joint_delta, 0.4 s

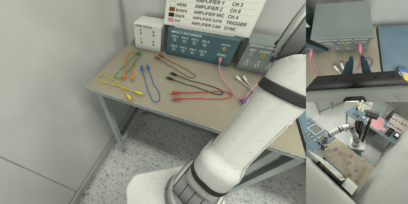R joints 56 17 91 19 45 -37, 445 -487 123, 45 -26 -85, -49 -87 1, 22. Torso joints 307. Base. Head -10 49. Camera 0 136 475, 64 -11 -76, -17 -98 0

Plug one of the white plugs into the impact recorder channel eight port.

R481463628594473294500 B500500500
